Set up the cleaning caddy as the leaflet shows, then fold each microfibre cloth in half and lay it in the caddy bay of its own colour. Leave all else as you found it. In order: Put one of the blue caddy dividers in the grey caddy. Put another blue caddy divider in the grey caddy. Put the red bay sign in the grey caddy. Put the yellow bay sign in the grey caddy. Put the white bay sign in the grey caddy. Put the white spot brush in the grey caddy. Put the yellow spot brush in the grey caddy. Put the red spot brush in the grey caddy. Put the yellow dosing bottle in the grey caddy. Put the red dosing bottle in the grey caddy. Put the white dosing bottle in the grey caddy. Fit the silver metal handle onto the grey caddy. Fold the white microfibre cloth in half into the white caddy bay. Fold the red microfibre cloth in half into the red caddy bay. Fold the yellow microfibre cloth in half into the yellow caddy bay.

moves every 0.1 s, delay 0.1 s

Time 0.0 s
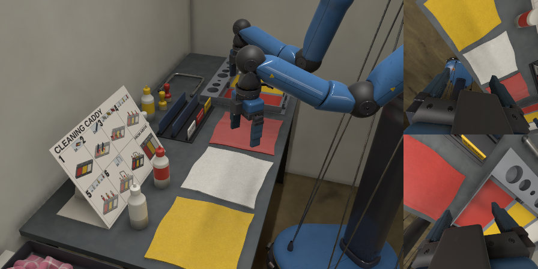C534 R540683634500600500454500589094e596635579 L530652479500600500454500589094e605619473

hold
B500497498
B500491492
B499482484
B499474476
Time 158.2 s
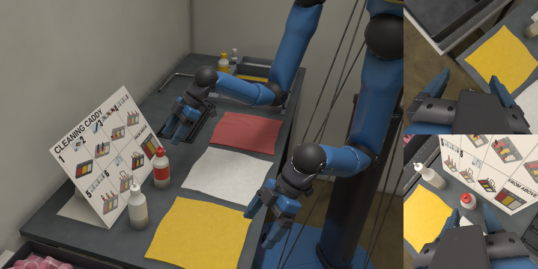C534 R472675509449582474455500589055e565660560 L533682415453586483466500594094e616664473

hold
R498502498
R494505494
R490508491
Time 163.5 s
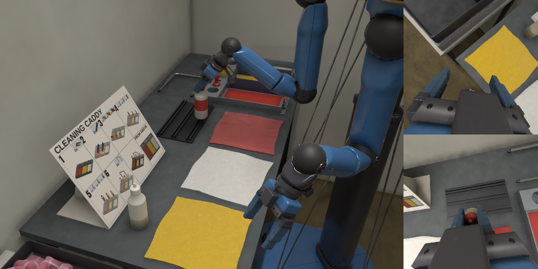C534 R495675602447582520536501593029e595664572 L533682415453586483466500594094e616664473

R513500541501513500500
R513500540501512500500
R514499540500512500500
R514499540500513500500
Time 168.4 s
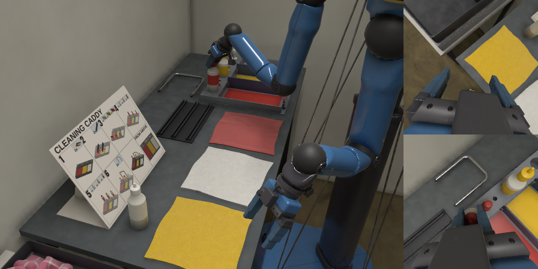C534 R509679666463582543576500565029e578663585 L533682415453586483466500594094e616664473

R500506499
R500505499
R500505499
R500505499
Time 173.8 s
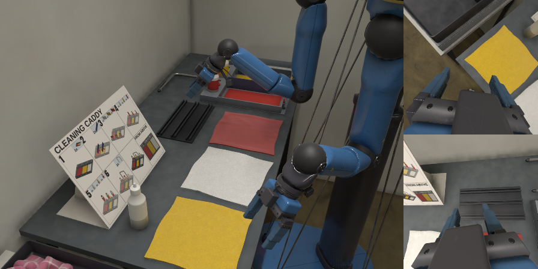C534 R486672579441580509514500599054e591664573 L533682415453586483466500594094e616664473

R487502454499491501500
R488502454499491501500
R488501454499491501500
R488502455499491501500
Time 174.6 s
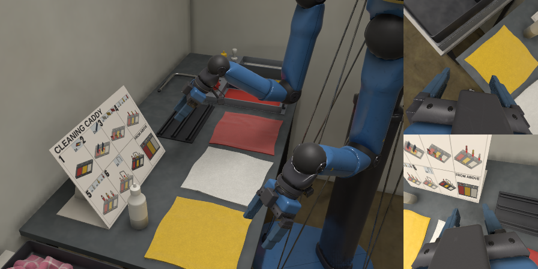C534 R476673541438578493489501599054e580664571 L533682415453586483466500594094e616664473

R489501454499491501500
R490501454499491501500
R490500455499490501500
R489500456499490501500
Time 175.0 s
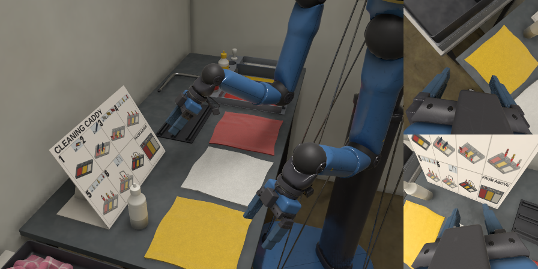C534 R471674521439578484476501597054e572662565 L533682415453586483466500594094e616664473

R490501456499491501500
R490501456499491501500
R490501455500491501500
R489501454500491501500
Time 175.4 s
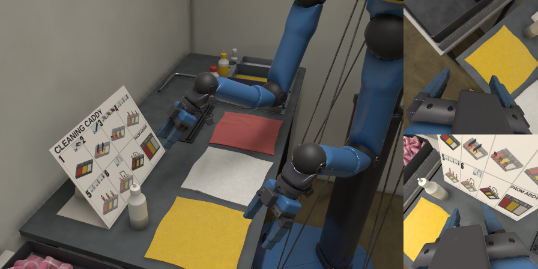C534 R466675498441577474461501592054e562658556 L533682415453586483466500594094e616664473

R489501455499491501500
R489500455499491501500
R489500455499491501500
R489501456499491501500
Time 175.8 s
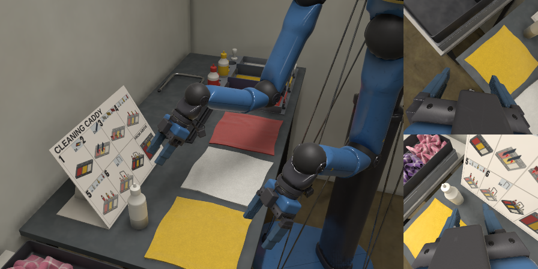C534 R461675480444576467450500587054e556654549 L533682415453586483466500594094e616664473

R490501460500492501500
R492501466500493501500
R495501475499495501500
R497500485499497501500
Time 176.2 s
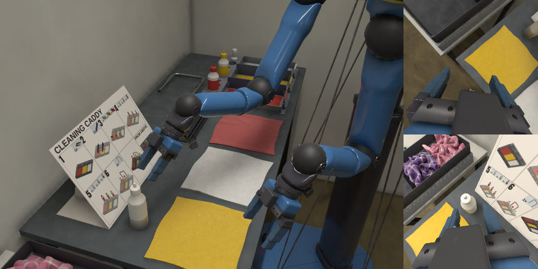C534 R457676462447575460440500580054e547646538 L533682415453586483466500594094e616664473

R499499494
hold
hold
hold
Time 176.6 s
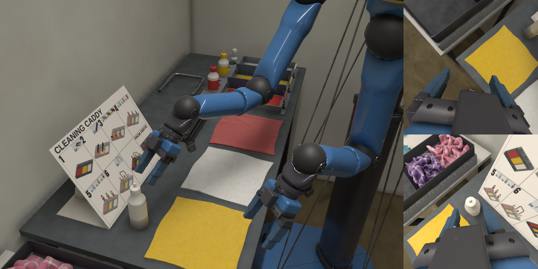C534 R457676461447574459439500579054e547646537 L533682415453586483466500594094e616664473

hold
R497503498
R494506496
R490508494
R488510492
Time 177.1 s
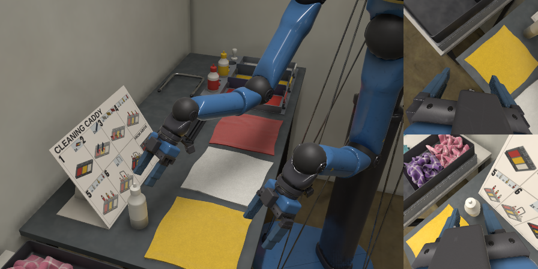C534 R455678459447574459439500579054e545644536 L533682415453586483466500594094e616664473

R487512491
R488513492
R489513493
R491511493
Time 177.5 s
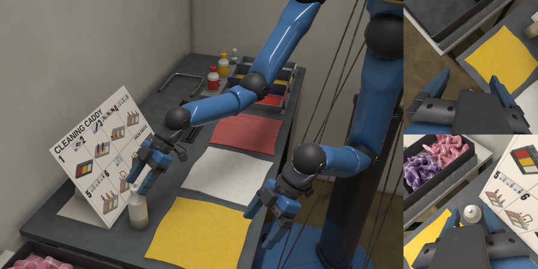C534 R449684456447574459439500579054e540638532 L533682415453586483466500594094e616664473

R494508495
R496505497
hold
hold
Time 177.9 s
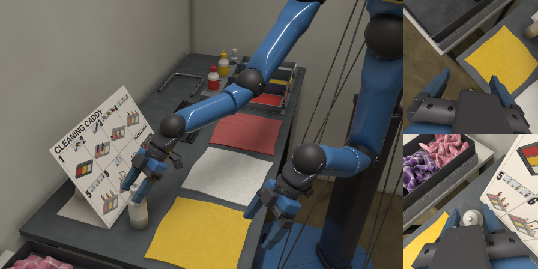C534 R446687453447574459439500579054e538635530 L533682415453586483466500594094e616664473

hold
R500500500500500500460
R500500500500500500460
R500500500500500500460
hold
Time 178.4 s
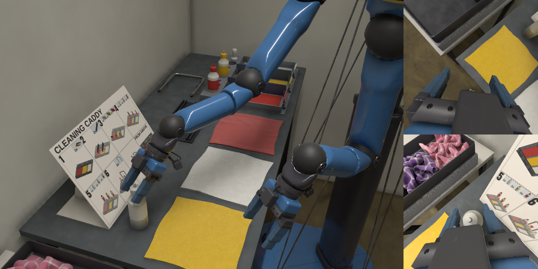C534 R446687454447574459439500579054e538635530 L533682415453586483466500594094e616664473

R500499500500500500460
R500499500500500500467
hold
hold
hold
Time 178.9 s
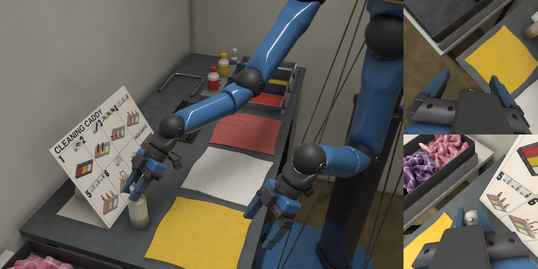C534 R446687454447574459439500579030e537635530 L533682415453586483466500594094e616664473

hold
R503491502
R505482504
R507474508
R509470515500501500500
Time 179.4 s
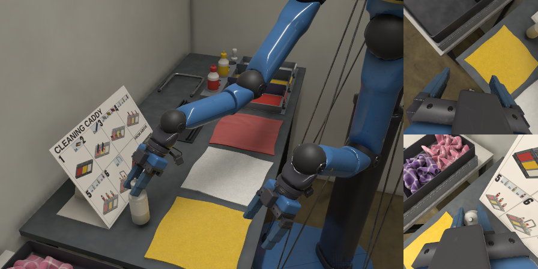C534 R448682455447574459439500579030e539637531 L533682415453586483466500594094e616664473

R510478528500503500500
R511490539500505500500
R510498544500506500500
R509500545500506500500
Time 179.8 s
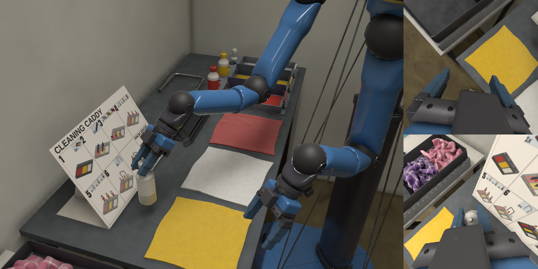C534 R453674471444574463444500583030e547648541 L533682415453586483466500594094e616664473

R509499544500506500500
R509498543501506499500
R509498543501506499500
R510499545500506500500
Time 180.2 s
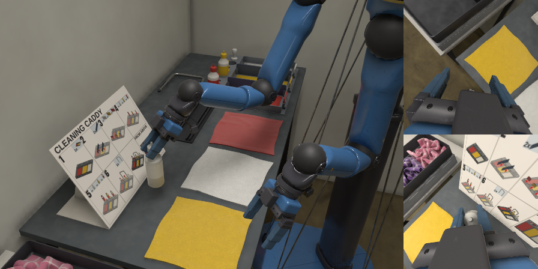C534 R457673487442575467451500587030e553653549 L533682415453586483466500594094e616664473

R510500546500506500500
R509500546500506500500
R510500545500506500500
R510499544500506500500
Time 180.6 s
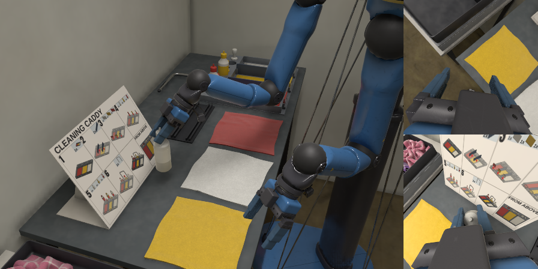C534 R462673510439574473460501591030e563660560 L533682415453586483466500594094e616664473

R509500544501506500500
R508500544501506500500
R508499544500506500500
R508499544500506500500
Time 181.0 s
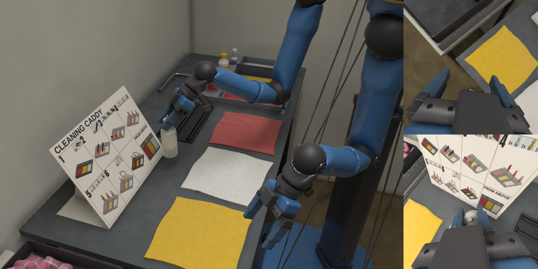C534 R466673530437575478468500595030e571662567 L533682415453586483466500594094e616664473

R509499545500506500500
R511499545500505500500
R512499544501506500500
R513499544501506500500
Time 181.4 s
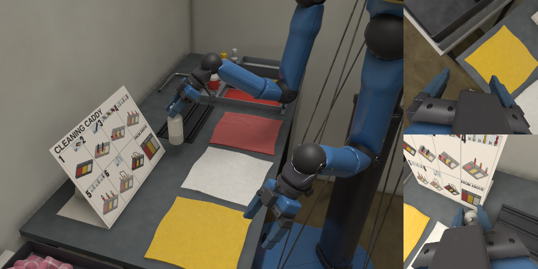C534 R470672549435575484476500597030e579664572 L533682415453586483466500594094e616664473

R514499543500506500500
R514499541500506500500
R515499541501505500500
R517499541500505500500
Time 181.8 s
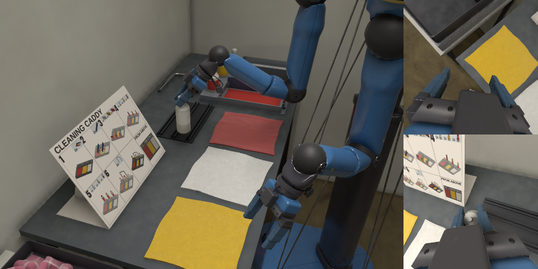C534 R476672566434575488483500599030e585664573 L533682415453586483466500594094e616664473

R518499539500504500500
R519499538501504500500
R520498538501504500500
R521497539500504500500
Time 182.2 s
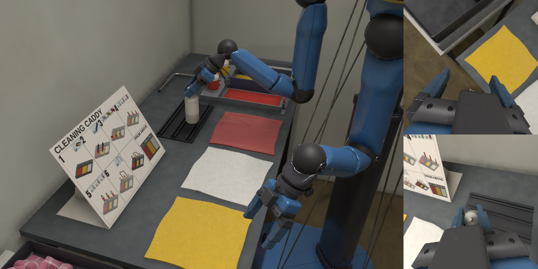C534 R484671584434574493489500599030e592664573 L533682415453586483466500594094e616664473

R522498539500504500500
R523498538500504500500
R523498538500503499500
R523498537501503499500
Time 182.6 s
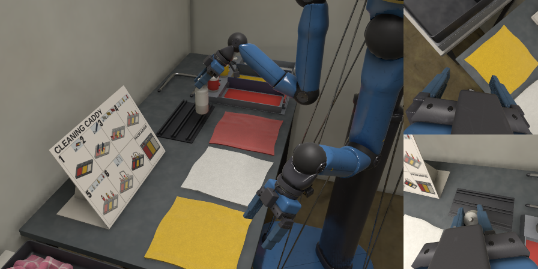C534 R495670601433574496495501600030e596663569 L533682415453586483466500594094e616664473

R523497538501504500500
R523497540500504500500
R524497540500504500500
R524499539500504499500
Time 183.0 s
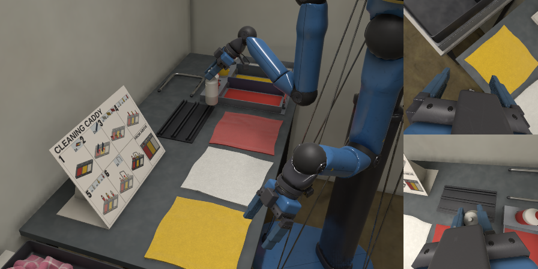C534 R505669618433574499500501600030e594664568 L533682415453586483466500594094e616664473

R524500539500504499500
R522499539501503500500
R521499539501504500500
R520499540500505499500
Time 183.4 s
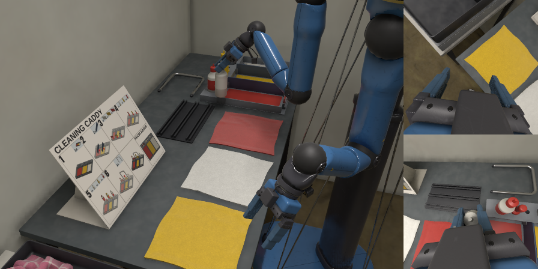C534 R517669637433574504506500600030e588664573 L533682415453586483466500594094e616664473

R519500541500510499500
R518501541500515499500
R517501541500517500500
R517500541501518500500
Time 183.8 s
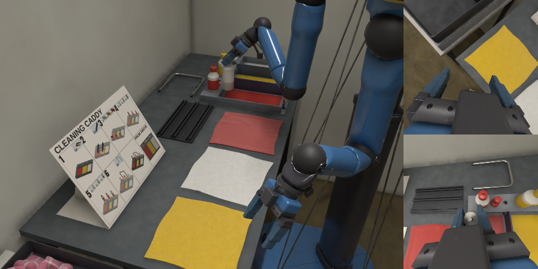C534 R524669653435575514522501598030e586664578 L533682415453586483466500594094e616664473

R518500542501518499500
R518500543500518500500
R517501542500518500500
R517500542500518500500
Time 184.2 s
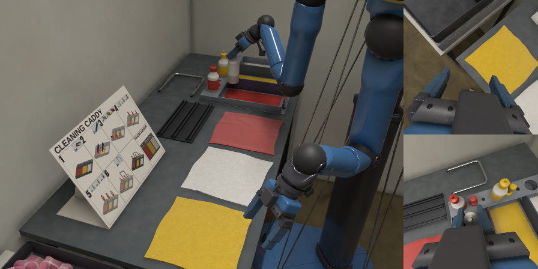C534 R533669674442575533550500587030e585663586 L533682415453586483466500594094e616664473

R518499543500518500500
R519499543500518500500
R518500543501518499500
R518500543501518499500
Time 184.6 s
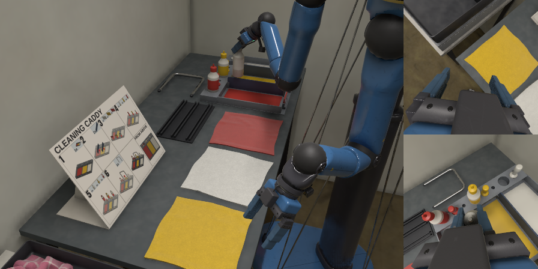C534 R541669693453575547572500570030e583661595 L533682415453586483466500594094e616664473

R518499542500517500500
R518499542500517500500
R518500541500518500500
R517500538501517500500
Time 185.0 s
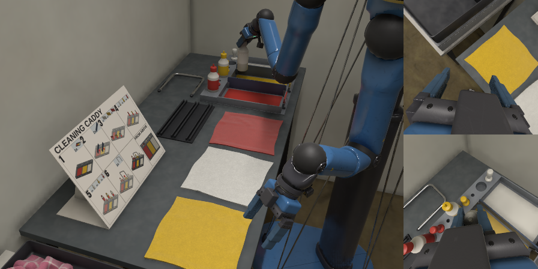C534 R550670712467575558587501549030e582658606 L533682415453586483466500594094e616664473

R511499523501510500500
R503499507
R500499500
hold
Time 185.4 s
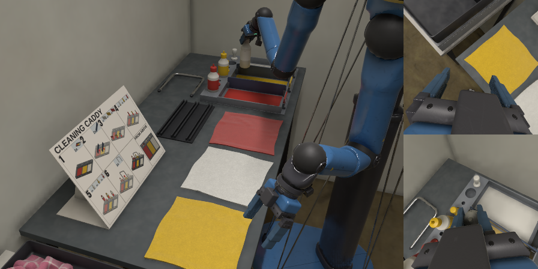C534 R552670718473574561591500541030e581656610 L533682415453586483466500594094e616664473

hold
hold
R506501513500506500500
R512501525500511500500
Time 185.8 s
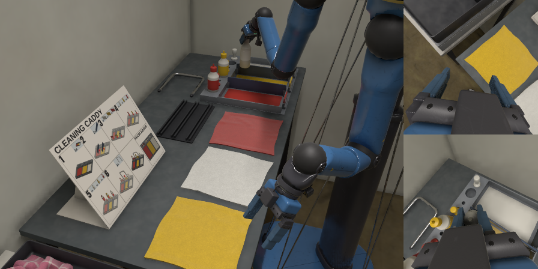C534 R553670719473574561592500539030e581656610 L533682415453586483466500594094e616664473

R511500523500510500500
R507499515500506500500
R504498507500503500500
hold
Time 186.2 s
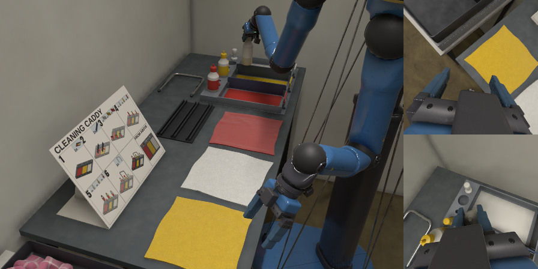C534 R557670728481575564596500527030e581653616 L533682415453586483466500594094e616664473

hold
hold
hold
hold
hold
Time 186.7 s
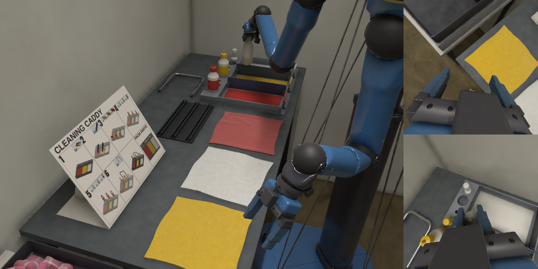C534 R557670728482574564596500527030e581653616 L533682415453586483466500594094e616664473

R497499503
R493499506
R490499510
R488500514
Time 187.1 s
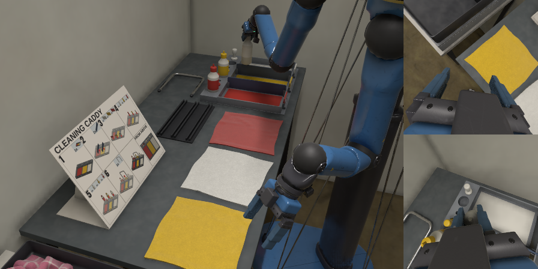C534 R555669730482574564596500527030e579652618 L533682415453586483466500594094e616664473

R487500515
R486500514
R486499515
R487499515
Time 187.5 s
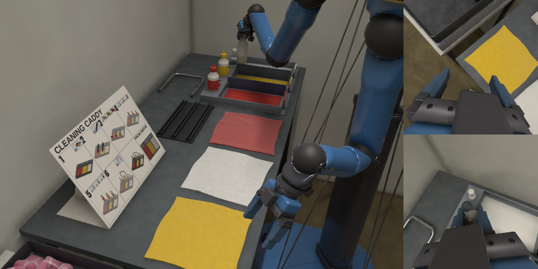C534 R549670736482575564596500527030e576647625 L533682415453586483466500594094e616664473

R487499516
R486499516
R486499515
R486501514
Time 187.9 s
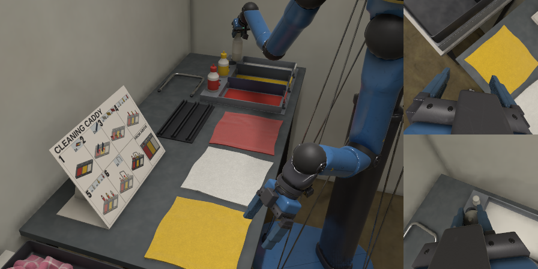C534 R543670744482575564596500527030e573642631 L533682415453586483466500594094e616664473

R488506512
R491511510
R495514506
R499514502
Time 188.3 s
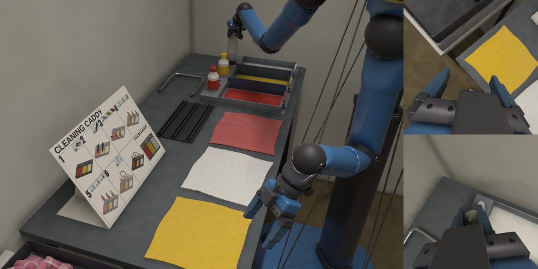C534 R538673749482574564596500527030e570638635 L533682415453586483466500594094e616664473

R501511500
R501507500
R501503500
hold
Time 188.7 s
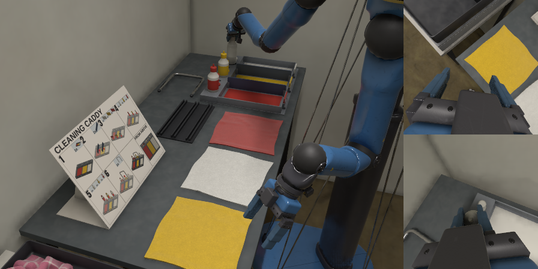C534 R538678749482574564596500527030e571638635 L533682415453586483466500594094e616664473

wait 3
R500500500
hold
R500501500
R500503500
R500504500
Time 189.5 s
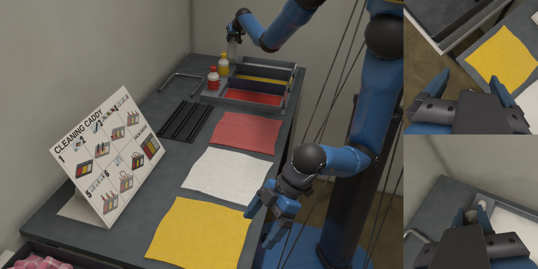C534 R538678749482574564596500527030e571638635 L533682415453586483466500594094e616664473

R501505499
R500500500
R500500500
hold
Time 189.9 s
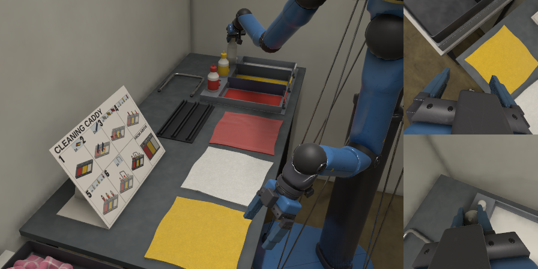C534 R538679749481574564596500527030e571638635 L533682415453586483466500594094e616664473

hold
hold
hold
R500501499
hold
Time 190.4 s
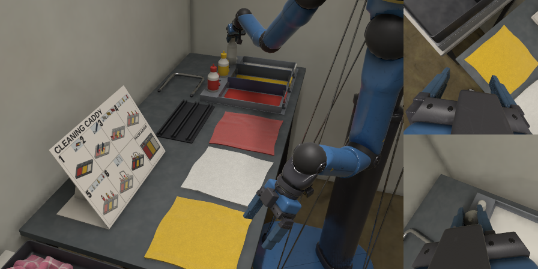C534 R538679749482574564596500527030e571638635 L533682415453586483466500594094e616664473

R500502500
R500503500
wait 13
R500502501
R500501501
